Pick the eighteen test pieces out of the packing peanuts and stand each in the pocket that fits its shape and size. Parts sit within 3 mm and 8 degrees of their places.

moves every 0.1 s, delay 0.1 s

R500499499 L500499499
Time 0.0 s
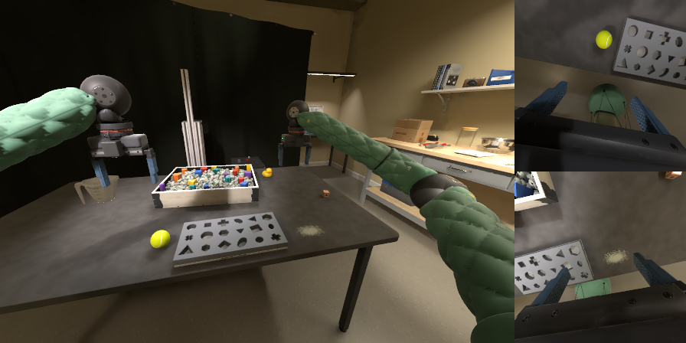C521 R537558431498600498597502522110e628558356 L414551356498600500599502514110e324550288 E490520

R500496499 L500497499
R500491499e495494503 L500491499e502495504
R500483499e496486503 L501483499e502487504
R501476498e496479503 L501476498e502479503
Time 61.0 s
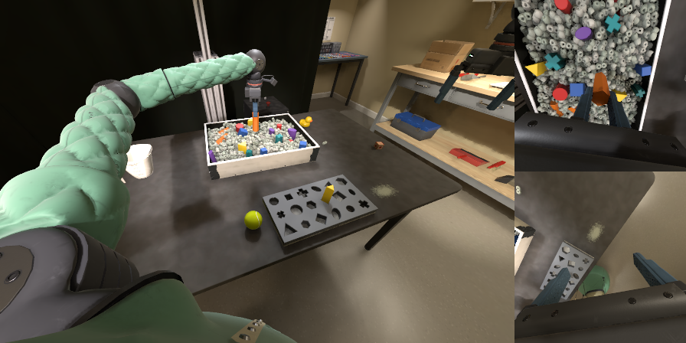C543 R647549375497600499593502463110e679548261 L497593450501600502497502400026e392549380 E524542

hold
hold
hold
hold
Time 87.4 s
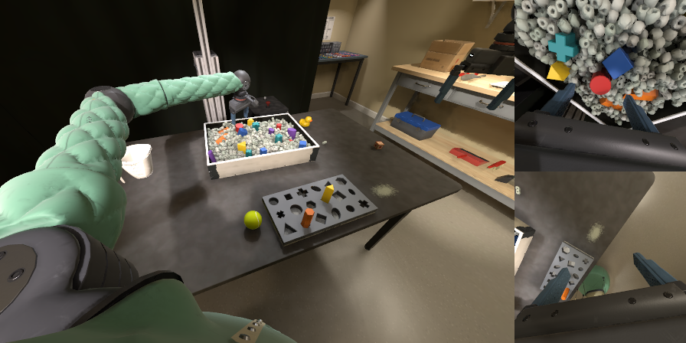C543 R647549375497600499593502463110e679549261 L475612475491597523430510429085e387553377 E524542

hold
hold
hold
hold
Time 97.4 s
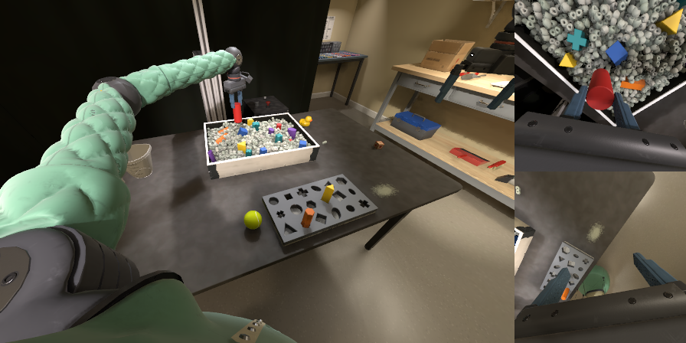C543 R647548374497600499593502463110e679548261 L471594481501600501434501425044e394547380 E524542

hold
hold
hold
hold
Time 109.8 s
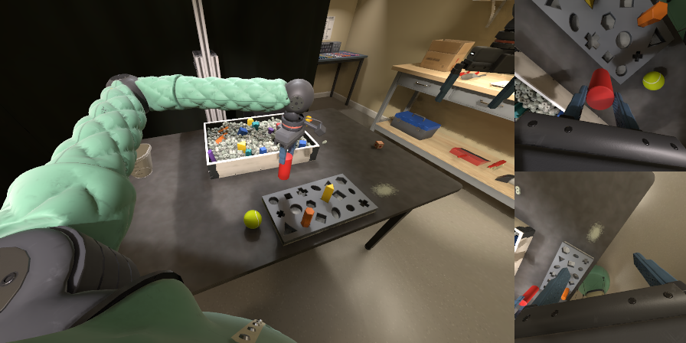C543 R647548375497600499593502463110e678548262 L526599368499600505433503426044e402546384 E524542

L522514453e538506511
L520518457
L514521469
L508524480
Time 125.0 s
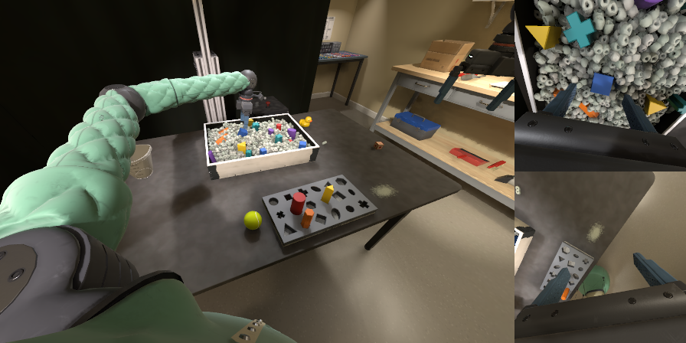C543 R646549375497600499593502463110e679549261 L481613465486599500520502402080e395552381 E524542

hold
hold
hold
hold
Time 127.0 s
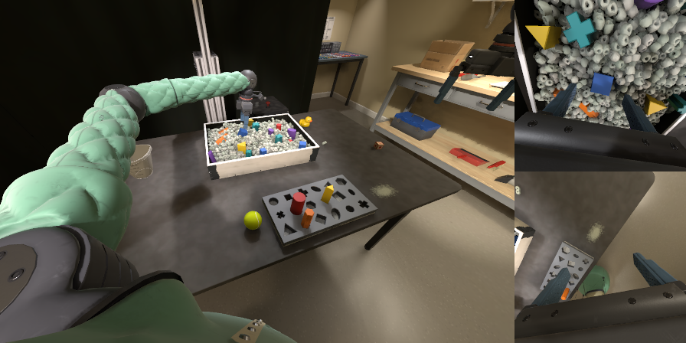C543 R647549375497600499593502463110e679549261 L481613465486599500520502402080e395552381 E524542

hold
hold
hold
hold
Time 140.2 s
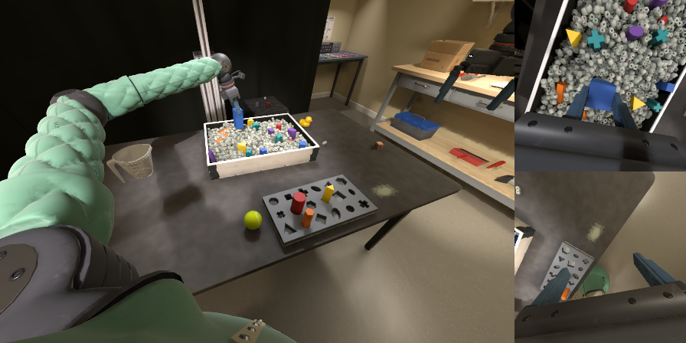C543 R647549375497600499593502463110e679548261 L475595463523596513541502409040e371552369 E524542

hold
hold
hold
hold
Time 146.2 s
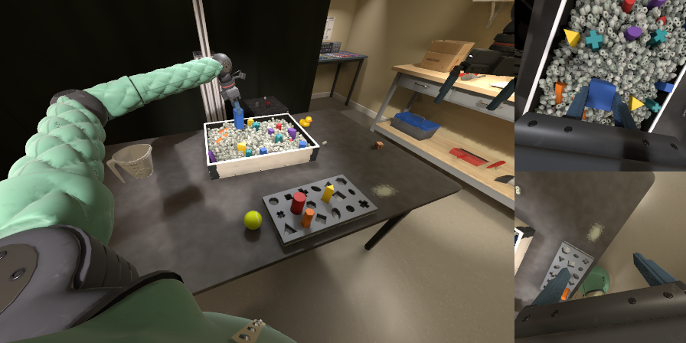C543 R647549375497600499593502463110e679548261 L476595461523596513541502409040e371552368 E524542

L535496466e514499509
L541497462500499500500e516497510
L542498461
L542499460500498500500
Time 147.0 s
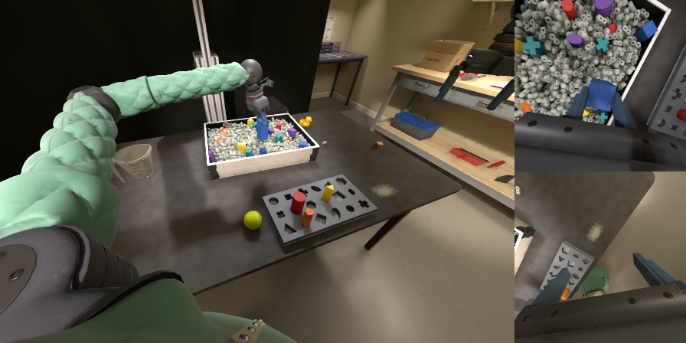C543 R647549375497600499593502463110e679549261 L508596431522596514544503410040e379552373 E524542

L541502460500498500500
L542501461500498499500
L542501461500498499500
L541503460500498500500e535500515
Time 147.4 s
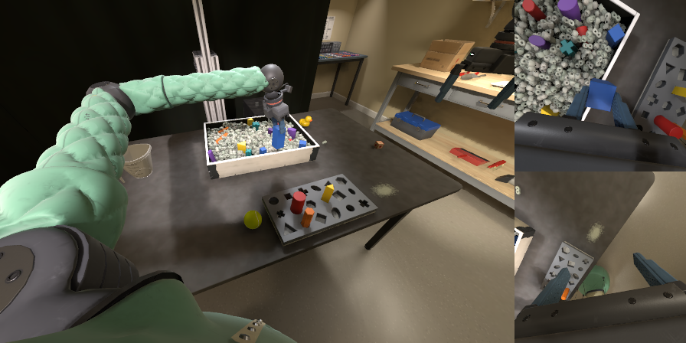C543 R647548375497600499593502463110e678548261 L526596415522596516547503412040e389550379 E524542

L542503458500498500500e538499515
L542503459501498500500e542502515
L542503459501498500500e543502514
L544503458500498499500e548502514
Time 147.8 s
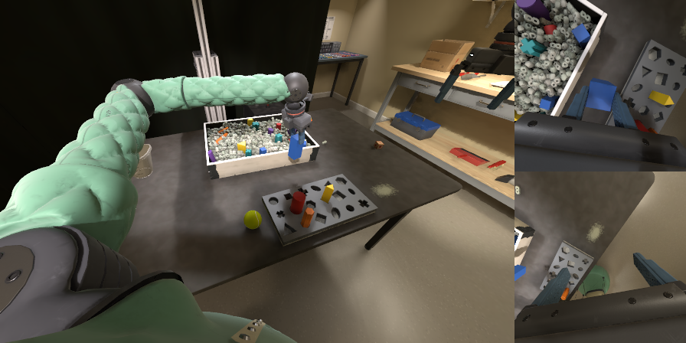C543 R647549375497600499593502463110e678548261 L543599398522596517550504413040e403550384 E524542

Re497502507 L542504458500498499500e549505512
L542504458500498499500e552503510
L541508459500498500500
L541505461
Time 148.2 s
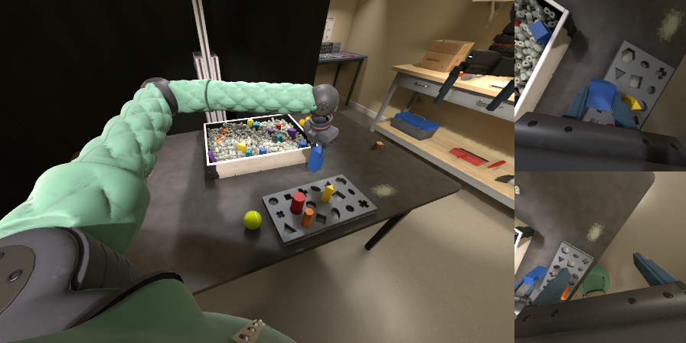C543 R647548375497600499593502463110e678548261 L561601381521596518553504415040e422549389 E524542

L540506461
L536512463500499499500e548507503
L531516467e544510501
L522520477
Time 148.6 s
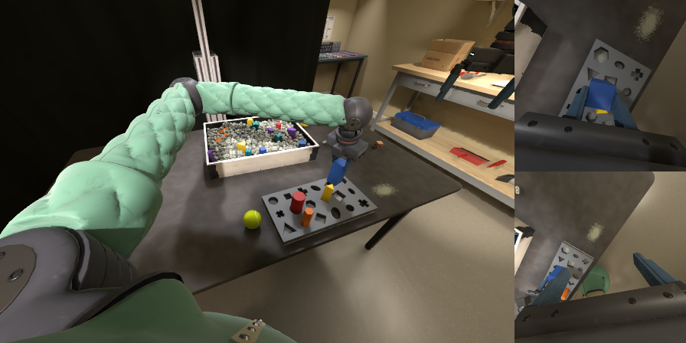C543 R646549375497600499593502463110e678548261 L577606366521596519554504416040e442551391 E524542

L513522487
L506520495
L501516498
L499508499
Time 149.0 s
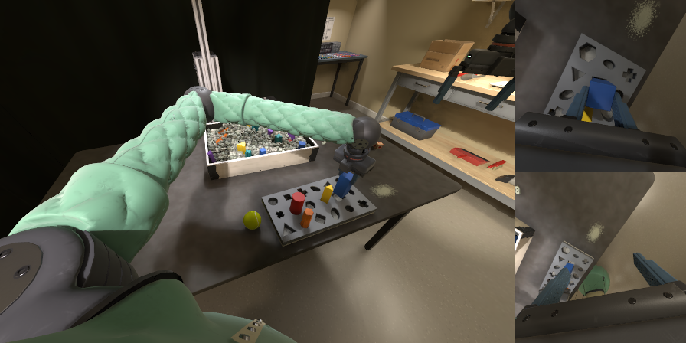C543 R646549375497600499593502463110e678548261 L583616361521596518554504416040e451556391 E524542

hold
hold
hold
hold
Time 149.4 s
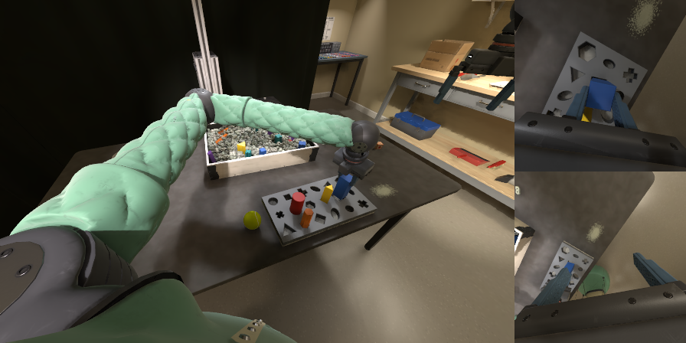C543 R646549375497600499593502463110e678548261 L583617361522596518554504416040e451558391 E524542

hold
L497498500
L496499500
hold
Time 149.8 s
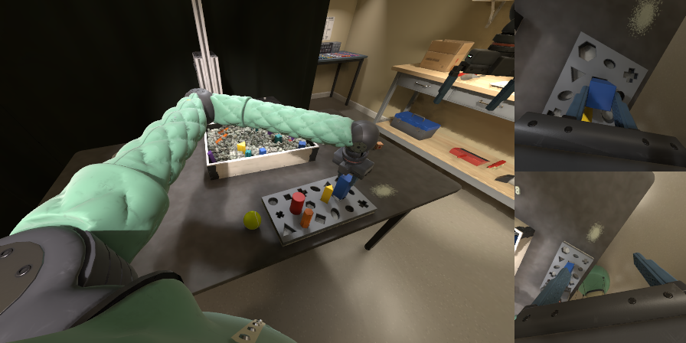C543 R646549375497600499593502463110e678548261 L582617361522596518554504416040e451558391 E524542

hold
hold
hold
hold
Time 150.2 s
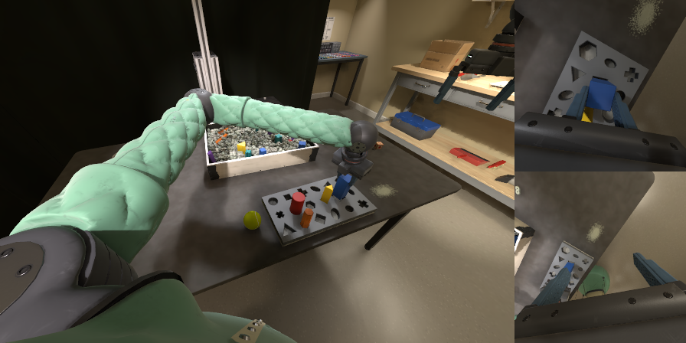C543 R646549375497600499593502463110e678548261 L582618361522596518554504416040e450558391 E524542

hold
hold
hold
hold
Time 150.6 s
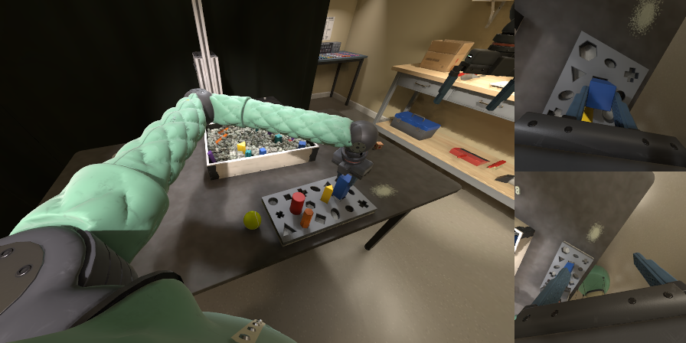C543 R646549375497600499593502463110e678548261 L582618361522596518554504416040e450558391 E524542

hold
hold
hold
hold
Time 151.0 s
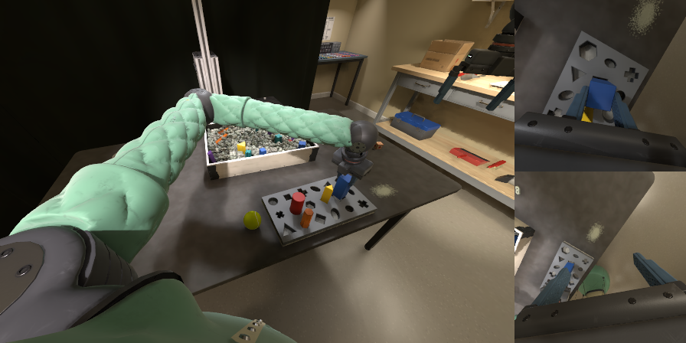C543 R646549375497600499593502463110e678548261 L582618361522596518554504416040e450558391 E524542

hold
hold
hold
hold
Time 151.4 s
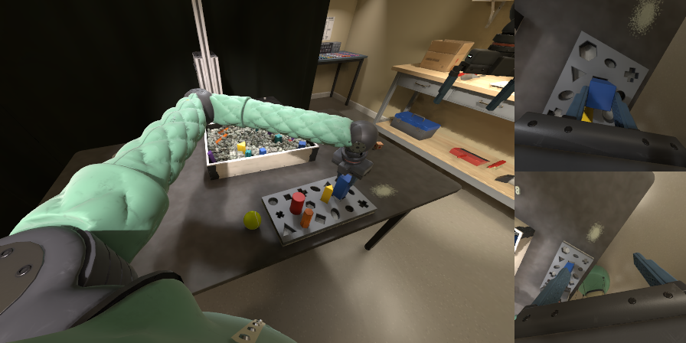C543 R646549375497600499593502463110e678548261 L582618361522596518554504416040e450558391 E524542

hold
hold
hold
hold
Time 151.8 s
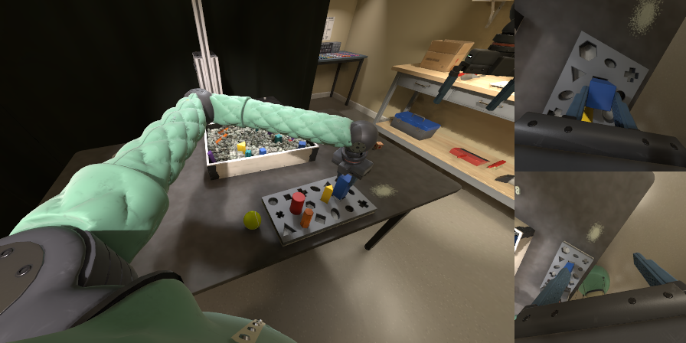C543 R646549375497600499593502463110e678548261 L582618361522596518554504416040e450558391 E524542

hold
hold
L499499500501500500500
L500500500
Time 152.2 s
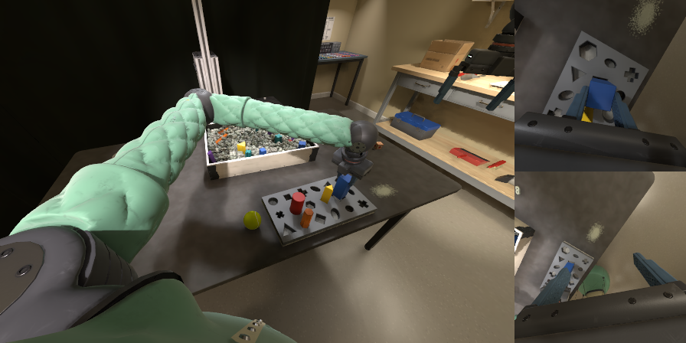C543 R646549375497600499593502463110e678548261 L582618361522596518554504416040e450558391 E524542

L500502500
L500503500500500501500
L499504500
L499504499
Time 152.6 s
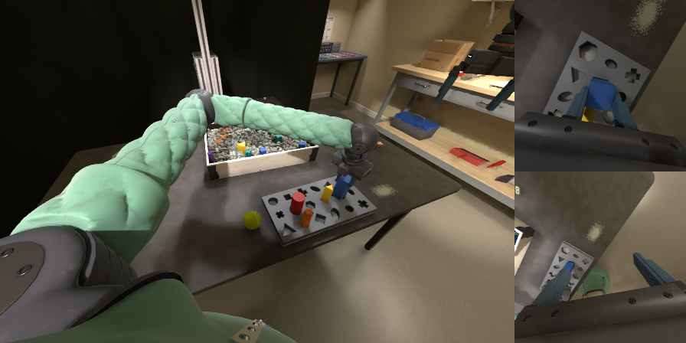C543 R646549375497600499593502463110e678548261 L582619361521596519554505416040e451559391 E524542

L499504499
L500503499
L500504500
L500504500
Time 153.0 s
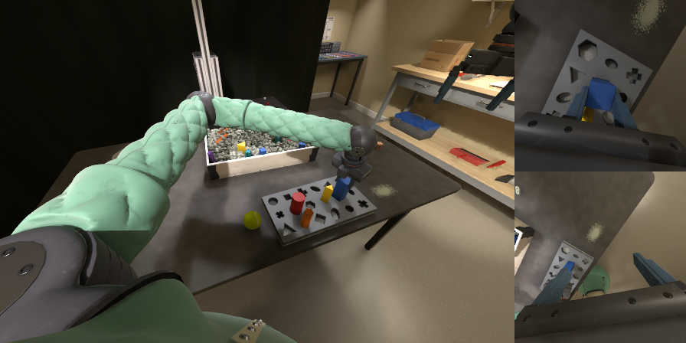C543 R646549375497600499593502463110e678548261 L583622361520596519554505416040e451560391 E524542

L499504499e502504500
L499504499e502503500
L499504499
L499504499
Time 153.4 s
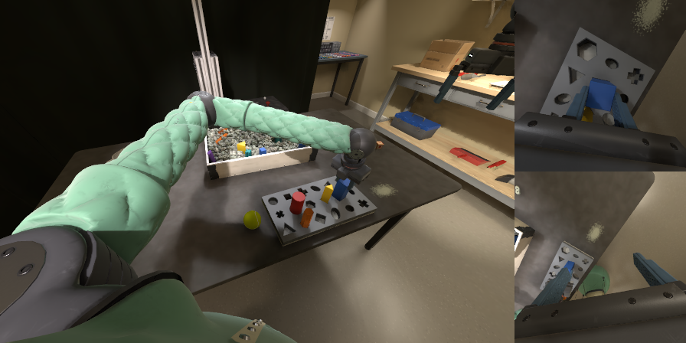C543 R646549375497600499593502463110e678548261 L583624361520596519554505416040e452560391 E524542

L499503499
L499501500
L499501500500500499514
L499501500500500499508
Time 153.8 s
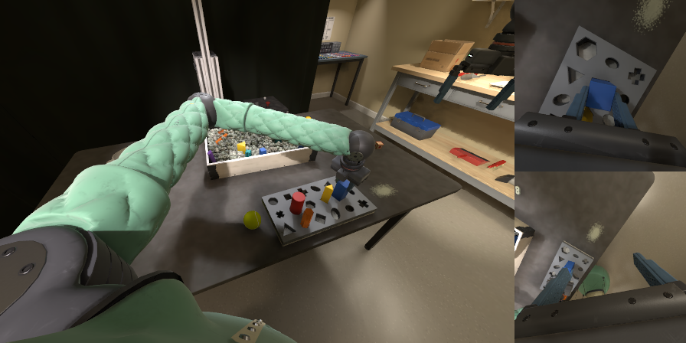C543 R646549375497600499593502463110e678548261 L583625361521596519554505416040e452561391 E524542

L499500500500500500500
hold
L499499499
hold
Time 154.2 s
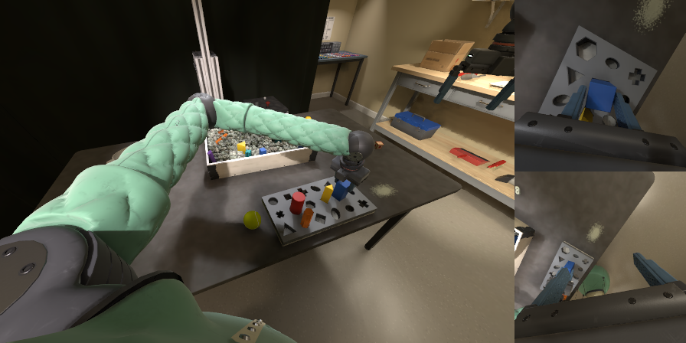C543 R646549375497600499593502463110e678548261 L583626361521596519554505416048e452562391 E524542

hold
hold
hold
hold
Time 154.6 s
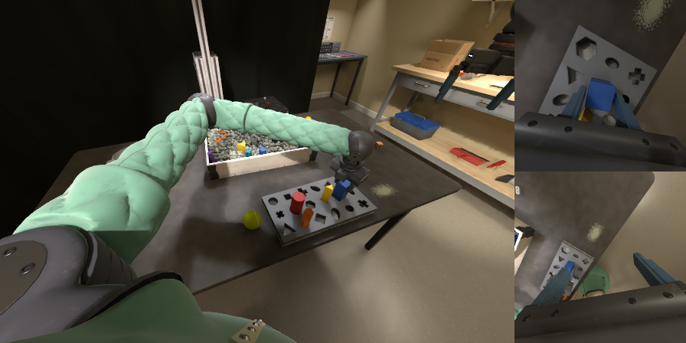C543 R646549375497600499593502463110e678548261 L583626361521596519554505416048e452562391 E524542

hold
hold
hold
hold
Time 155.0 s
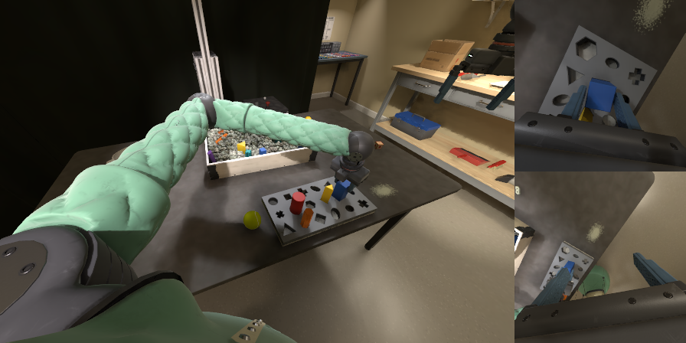C543 R646549375497600499593502463110e678548261 L583626361521596519554505416048e452562391 E524542

hold
hold
hold
hold
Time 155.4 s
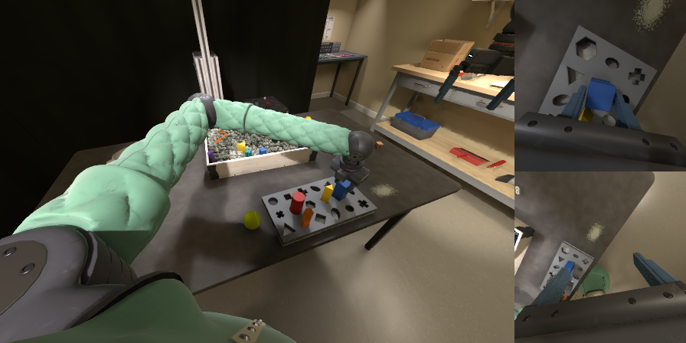C543 R646549375497600499593502463110e678548261 L583626361521596519554505416048e452562391 E524542

hold
hold
hold
hold
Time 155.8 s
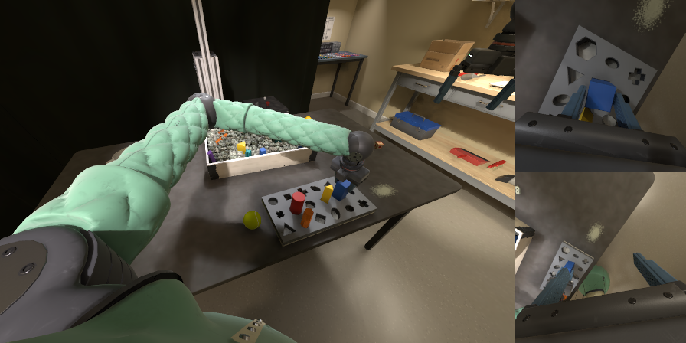C543 R646549375497600499593502463110e678548261 L583626361521596519554505416048e452562391 E524542

hold
hold
hold
hold
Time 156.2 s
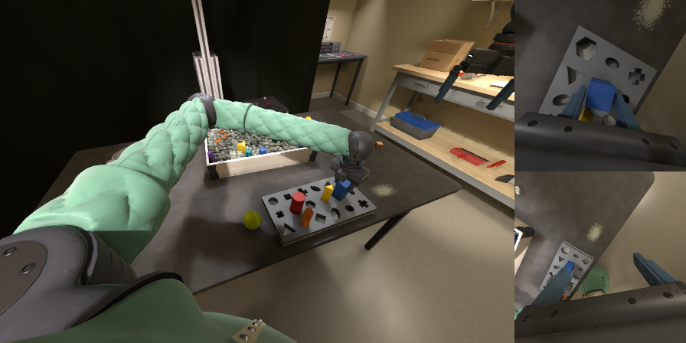C543 R646549375497600499593502463110e678548261 L583626361521596519554505416048e452562391 E524542

hold
hold
hold
hold
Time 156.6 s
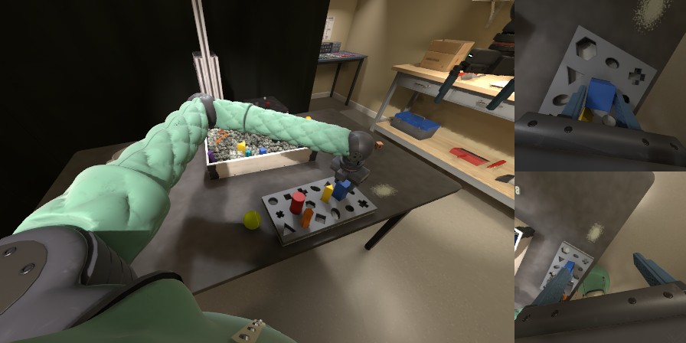C543 R646549375497600499593502463110e678548261 L583626361521596519554505416048e452562391 E524542

hold
hold
hold
hold
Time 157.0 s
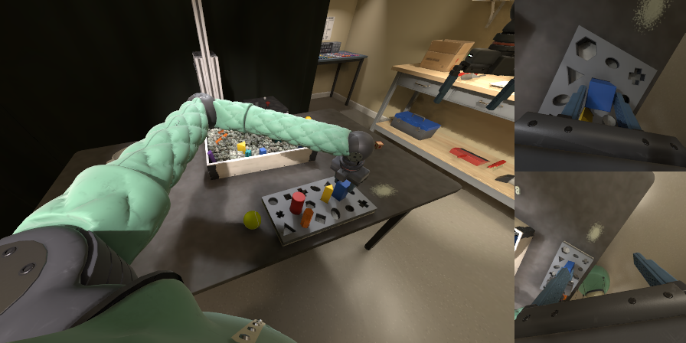C543 R646549375497600499593502463110e678548261 L583626361521596519554505416048e452562391 E524542

hold
hold
hold
hold
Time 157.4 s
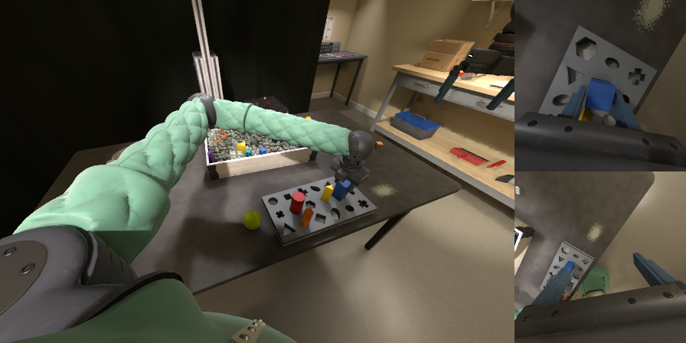C543 R646549375497600499593502463110e678548261 L583626361521596519554505416048e452562391 E524542

hold
hold
hold
hold
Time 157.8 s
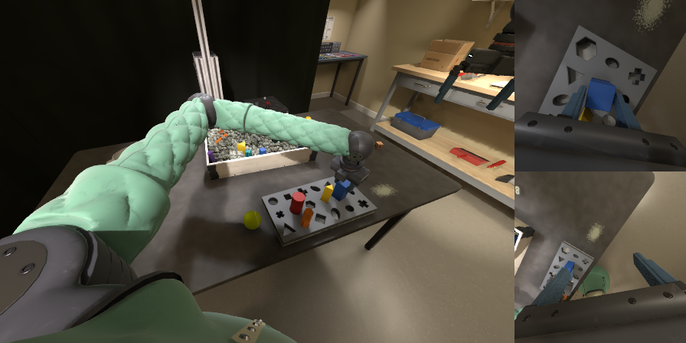C543 R646549375497600499593502463110e678548261 L583626361521596519554505416048e452562391 E524542

hold
hold
hold
hold
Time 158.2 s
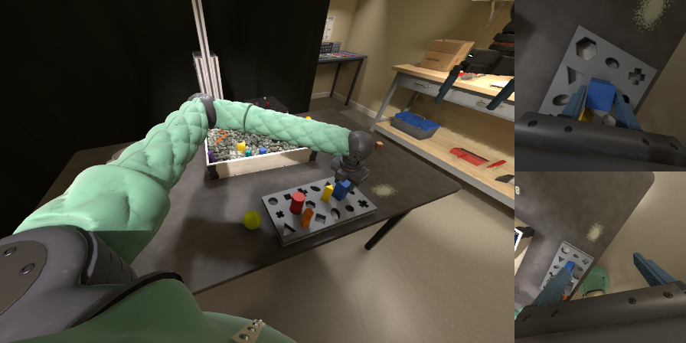C543 R646549375497600499593502463110e678548261 L583626361521596519554505416048e452562391 E524542

hold
hold
hold
hold
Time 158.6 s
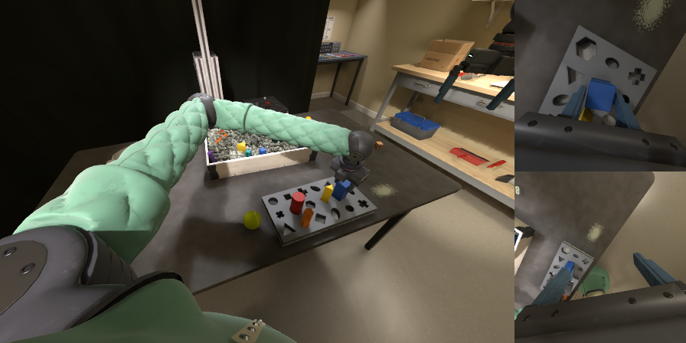C543 R646549375497600499593502463110e678548261 L583626361521596519554505416048e452562391 E524542

hold
hold
hold
hold
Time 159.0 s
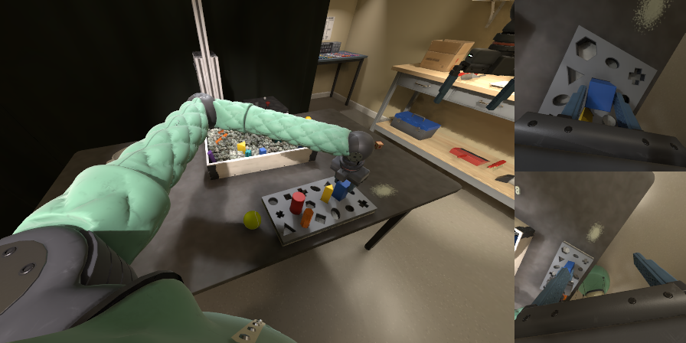C543 R646549375497600499593502463110e678548261 L583626361521596519554505416048e452562391 E524542

L499490500
L498480500
L495466503
L490458509500500500527e491480501
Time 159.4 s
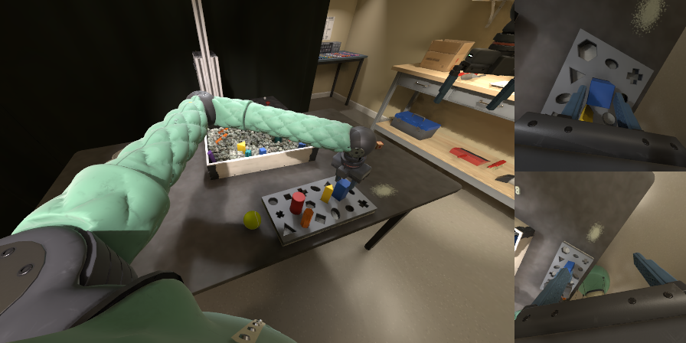C543 R646549375497600499593502463110e678548261 L582621362521596519554505416048e451560391 E524542

Re497502507 L480465521499500502500e480483501
L470478533497500503500e469491500
L464492539496500504500e467499499
L461497541495500506500e467502499
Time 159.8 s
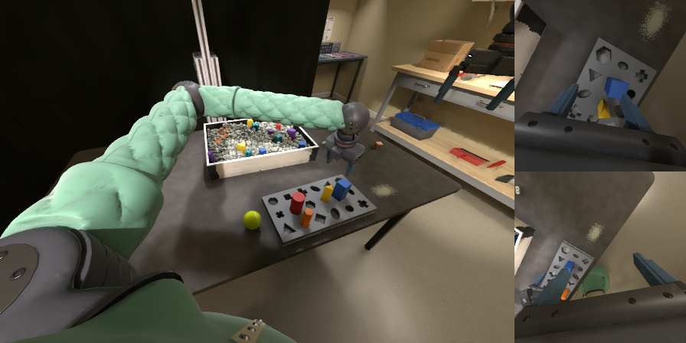C543 R646549375497600499593502463110e678549262 L574609372518597516554504416075e442553391 E524542

Re498502505 L460500541495499507500e471503497
L459501541495499507500e472501497
L460505539495499507500e475505497
L461502540495500506500e480505497
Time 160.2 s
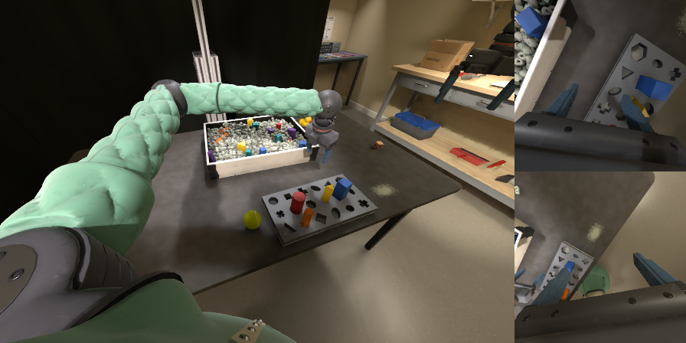C543 R646548375497600499593502463110e678548261 L558608389509599509554503416075e428551390 E524542

L460503540495500506500e482505497
L459504542496499506500e483506497
L460501544497499504500e482503496
L463500543e483501496
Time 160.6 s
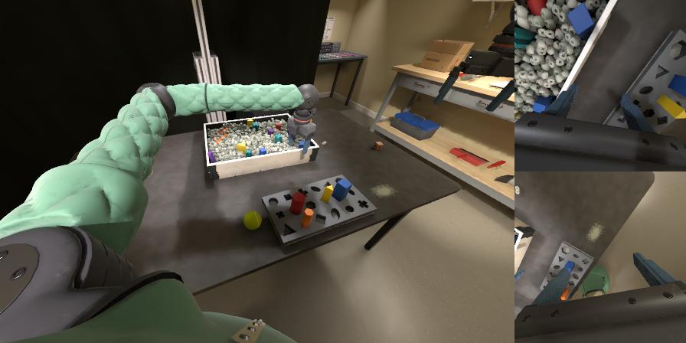C543 R646550375497600499593502463110e678549261 L541612407500600502555502416075e417554388 E524542

L463501543500499501500
L463499543
L462499543500499503500
L460498544501499506500e497497499
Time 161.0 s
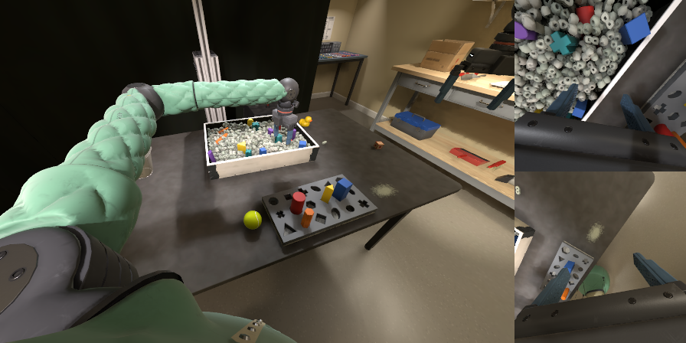C543 R646549375497600499593502463110e678548261 L526612425499600501555502417075e408553385 E524542

L461497542502499511500e507493502
L460497542502500516500e515492504
L461496541502500519500e525490507
L459494543502499521500
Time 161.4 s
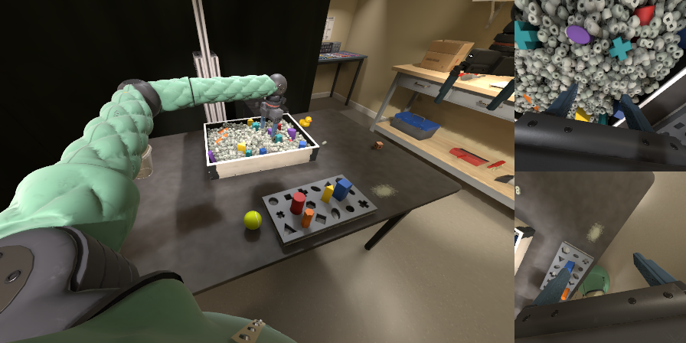C543 R647549375497600499593502463110e679548261 L510612443482598502555512417075e406550385 E524542

L457492544502499522500
L457492543502500522500
L457493543503500522500e533495507
L459495543503500520500e535495507
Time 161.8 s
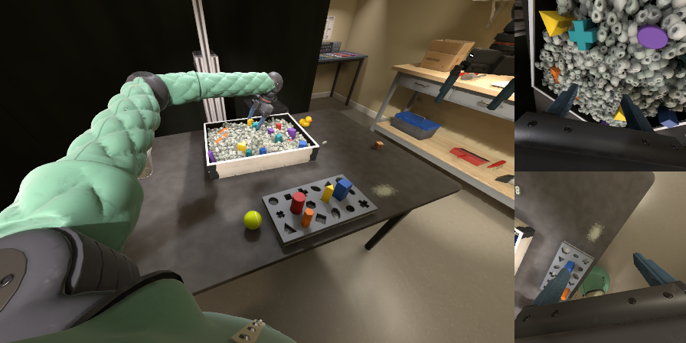C543 R646549374497600499593502463110e678548261 L492609462454588504549530418075e414545387 E524542

L462495541502500516500e533498506
L465496538501500511500
L473499529501500506500
L483500519
